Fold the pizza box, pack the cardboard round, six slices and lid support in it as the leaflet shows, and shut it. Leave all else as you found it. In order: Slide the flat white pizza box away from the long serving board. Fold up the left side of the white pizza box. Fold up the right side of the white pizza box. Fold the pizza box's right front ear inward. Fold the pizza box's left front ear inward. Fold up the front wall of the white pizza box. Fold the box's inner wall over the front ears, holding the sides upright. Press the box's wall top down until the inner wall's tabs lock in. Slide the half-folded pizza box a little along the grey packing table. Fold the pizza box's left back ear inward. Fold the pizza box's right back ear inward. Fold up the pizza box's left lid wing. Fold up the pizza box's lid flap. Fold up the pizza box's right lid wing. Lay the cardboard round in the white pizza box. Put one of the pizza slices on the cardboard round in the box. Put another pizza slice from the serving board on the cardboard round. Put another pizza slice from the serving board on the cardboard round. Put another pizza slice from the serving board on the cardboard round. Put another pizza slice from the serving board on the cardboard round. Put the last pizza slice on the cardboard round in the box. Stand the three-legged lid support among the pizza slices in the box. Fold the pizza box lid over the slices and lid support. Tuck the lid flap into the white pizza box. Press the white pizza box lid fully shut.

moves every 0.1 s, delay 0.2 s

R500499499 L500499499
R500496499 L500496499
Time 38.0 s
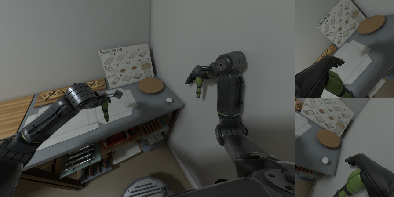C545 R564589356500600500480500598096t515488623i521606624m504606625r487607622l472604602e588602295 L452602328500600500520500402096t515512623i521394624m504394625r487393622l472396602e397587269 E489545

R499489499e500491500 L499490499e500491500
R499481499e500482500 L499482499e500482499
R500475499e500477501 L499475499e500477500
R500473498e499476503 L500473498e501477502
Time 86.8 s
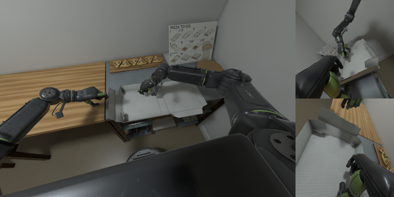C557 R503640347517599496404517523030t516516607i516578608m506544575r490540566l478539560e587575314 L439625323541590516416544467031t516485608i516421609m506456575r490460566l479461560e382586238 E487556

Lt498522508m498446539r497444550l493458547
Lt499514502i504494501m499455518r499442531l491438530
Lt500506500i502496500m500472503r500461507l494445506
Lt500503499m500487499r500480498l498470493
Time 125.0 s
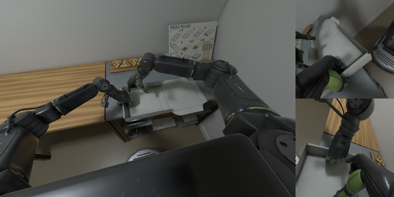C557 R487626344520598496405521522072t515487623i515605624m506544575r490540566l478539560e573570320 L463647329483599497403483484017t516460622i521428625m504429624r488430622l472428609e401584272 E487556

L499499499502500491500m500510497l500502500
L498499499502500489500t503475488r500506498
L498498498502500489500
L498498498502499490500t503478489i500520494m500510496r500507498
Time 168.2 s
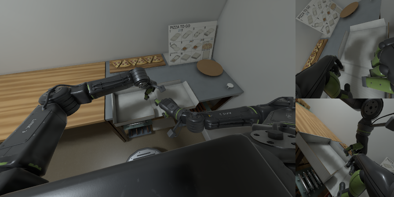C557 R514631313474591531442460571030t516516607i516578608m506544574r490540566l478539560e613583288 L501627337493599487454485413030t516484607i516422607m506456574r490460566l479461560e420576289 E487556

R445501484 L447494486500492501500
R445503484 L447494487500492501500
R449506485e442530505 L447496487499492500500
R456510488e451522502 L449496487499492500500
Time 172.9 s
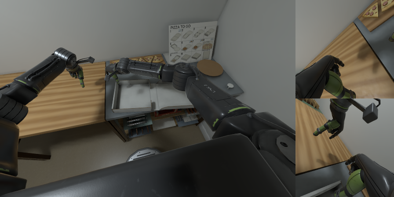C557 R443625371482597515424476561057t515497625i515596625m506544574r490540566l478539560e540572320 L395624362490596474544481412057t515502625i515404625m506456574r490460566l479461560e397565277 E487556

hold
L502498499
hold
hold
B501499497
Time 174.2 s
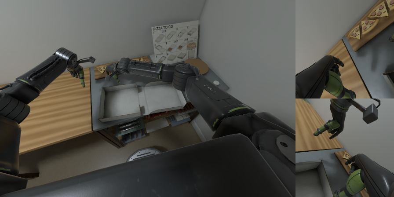C557 R443625372482597515424476561057t515497625i515596625m506544574r490540566l478539560e545572321 L396624362490596474544481412057t515502625i515404625m506456574r490460566l479461560e401565282 E487556

B529457426
B530456423
B531455422
B531455423
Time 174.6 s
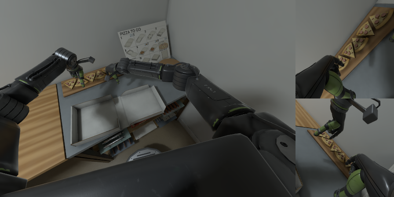C557 R443625371482597515424476561057t515497625i515596625m506544574r490540566l478539560e546572321 L396624362490596474544481412057t515502625i515404625m506456574r490460566l479461560e401565282 E487556

B530457424
B528459428
B526462433
B524465440
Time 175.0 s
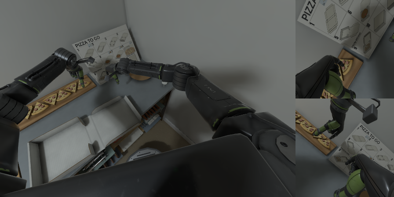C557 R443625371482597515424476561057t515497625i515596625m506544574r490540566l478539560e545572320 L396624361490596474544481412056t515502625i515404625m506456574r490460566l479461560e400565280 E487556

B521470448
B518475456
L499499498500500500500 B514481465
B510487475
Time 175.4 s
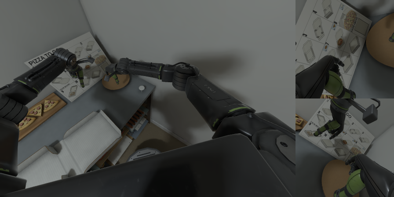C557 R442625370481597515424476561057t515497625i515596625m506544574r490540566l478539560e542572319 L395624361489596474544481412056t515502625i515404625m506456574r490460566l479461560e398565278 E487556

L499498497 B506492486
L499498497
hold
hold
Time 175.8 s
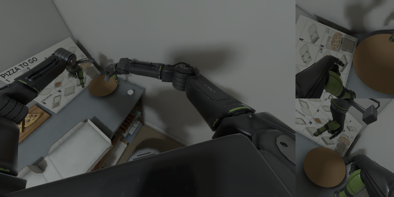C557 R442625370481597515424476561057t515497625i515596625m506544574r490540566l478539560e540572319 L395624361489596474544481412056t515502625i515404625m506456574r490460566l479461560e396565275 E487556

hold
hold
hold
hold
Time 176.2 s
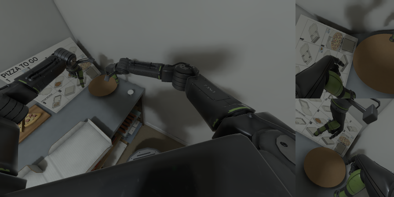C557 R443625371482597515424476561057t515497625i515596625m506544574r490540566l478539560e540572320 L395624362490596474544481412056t515502625i515404625m506456574r490460566l479461560e397565277 E487556

hold
hold
E505498
E527491
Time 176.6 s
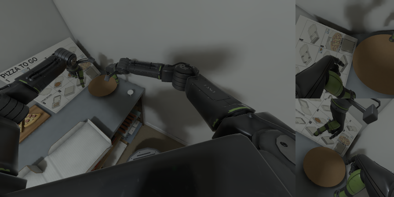C557 R443625371482597515424476561057t515497625i515596625m506544574r490540566l478539560e540572320 L395624362490596474544481412056t515502625i515404625m506456574r490460566l479461560e397565277 E487556

E558480
E587471
E602466
E595468
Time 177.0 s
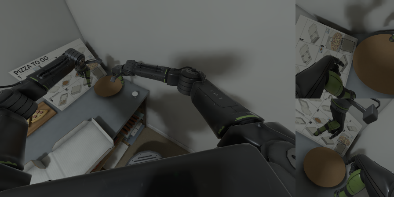C553 R472626379485597518438476575057t515497625i515596625m506544574r490540566l478539560e557573309 L424625380485596477526481405056t515502625i515404625m506456574r490460566l479461560e409567296 E499552

E569477
hold
hold
hold
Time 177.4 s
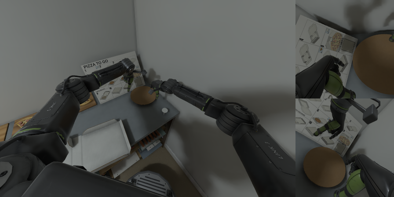C546 R524629380492597522466476591057t515497625i515596625m506544574r490540566l478539560e582576285 L479628396478596483493481402056t515502625i515404625m506456574r490460566l479461560e437569322 E518546

hold
hold
hold
R501501499 L501501500
R501513505 L503514512501500500500
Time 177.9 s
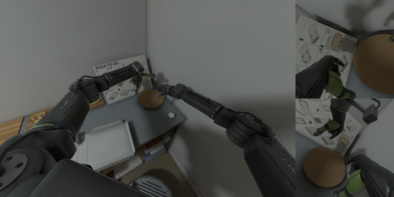C546 R527629379492597523468476592057t515497625i515596625m506544574r490540566l478539560e583576284 L482628396477596484491481402056t515502625i515404625m506456574r490460566l479461560e439570323 E519546

R501526510501499500500 L506529523
R500531509 L506536517501500500500
R500528505 L505535506
R499519500 L503524499502500500500
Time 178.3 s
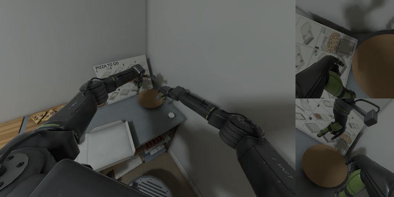C546 R527639383492597523467476591057t515497625i515596625m506544574r490540566l478539560e575580284 L484639403478596484491481402056t515502625i515404625m506456574r490460566l479461560e451574324 E519546

R498510498 L502511495
R497503499 L503503494
R496499500 L504500493
R497498501 L504499494
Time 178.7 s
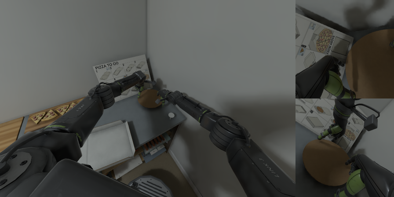C546 R526645384492597523467476591057t515497625i515596625m506544574r490540566l478539560e570583285 L486646403478596485491483402056t515502625i515404625m506456574r490460566l479461560e454577323 E519546

R498499501 L503498495
R497498500 L503498495
R499498499 L502498495
L502498496
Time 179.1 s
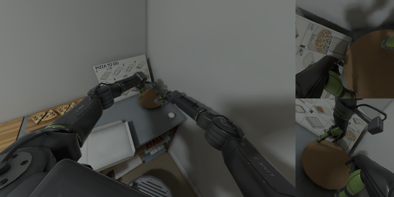C546 R525646385492597523467476591058t515497625i515596625m506544574r490540566l478539560e566583285 L487646402478596485491483402057t515502625i515404625m506456574r490460566l479461560e452578322 E519546

R499495497t500501500 L502496497
R500485497 L501484498
R500473496 L500471496
R498468489t501503500e523485501 L498467489i501501501
